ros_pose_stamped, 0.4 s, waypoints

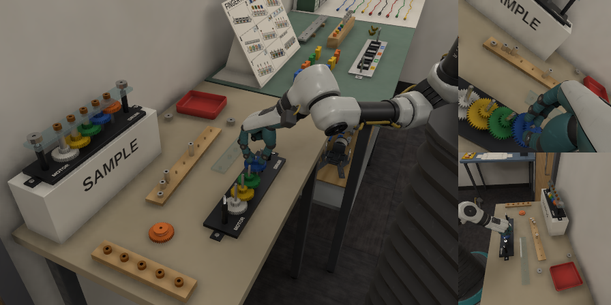R 344 -359 75, 4 1 -100, 73 -68 2, 10, tips 15 34 125, 24 58 126, 7 60 125, -10 43 56, -22 41 51. Base. Camera 605 302 608, -23 -77 -59, -96 28 0
pose: {position: {x: 0.3438, y: -0.3590, z: 0.0750}, orientation: {x: 0.917, y: 0.399, z: 0.021, w: 0.003}}
gripper: {position: 0.0104}
thumb: {thumb_x: 0.0149, thumb_y: 0.0337, thumb_z: 0.1247}
index: {index_x: 0.0237, index_y: 0.0583, index_z: 0.1260}
middle: {middle_x: 0.0067, middle_y: 0.0598, middle_z: 0.1251}
ring: {ring_x: -0.0104, ring_y: 0.0434, ring_z: 0.0556}
little: {little_x: -0.0217, little_y: 0.0414, little_z: 0.0509}
base: {forward: 0.0000, left: 0.0000, turn_left: 0.000}

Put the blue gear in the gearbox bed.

pose: {position: {x: 0.3436, y: -0.3587, z: 0.0671}, orientation: {x: 0.915, y: 0.403, z: 0.022, w: 0.003}}
gripper: {position: 0.0000}
thumb: {thumb_x: 0.0151, thumb_y: 0.0437, thumb_z: 0.1218}
index: {index_x: 0.0225, index_y: 0.0532, index_z: 0.1244}
middle: {middle_x: 0.0065, middle_y: 0.0554, middle_z: 0.1233}
ring: {ring_x: -0.0106, ring_y: 0.0437, ring_z: 0.0553}
little: {little_x: -0.0212, little_y: 0.0413, little_z: 0.0509}
base: {forward: 0.0000, left: -0.0001, turn_left: 0.000}
